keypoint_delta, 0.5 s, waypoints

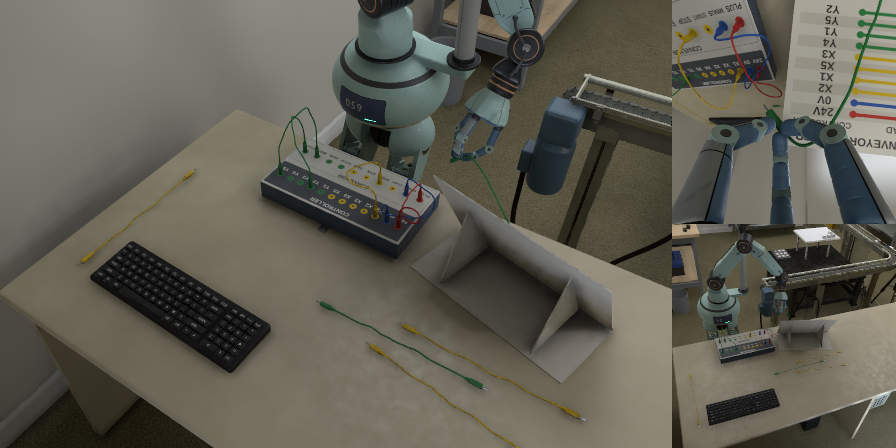R 265 871 1058, -44 83 -33, 33 -20 -92, 8, tips 0 -20 147, 10 -1 142, -6 -2 140. Base. Camera 1147, 0 71 70, 100 0 0

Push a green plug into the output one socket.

R496500500497501509497499500t500501500i484497490m516496489 B500500500
